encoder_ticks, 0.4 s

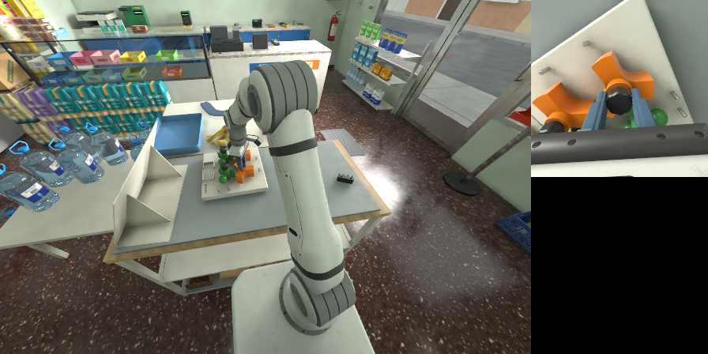R joints -15 30 99 0 51 128, 587 136 124, 0 0 -100, -92 40 0, 31. Torso joints 509. Base. Camera 1 136 678, 66 -12 -74, -18 -98 0
1883,2385,3172,2045,2634,3509,31,509,0,0,2048

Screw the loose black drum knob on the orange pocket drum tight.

1882,2385,3172,2045,2635,3515,41,509,0,0,2048
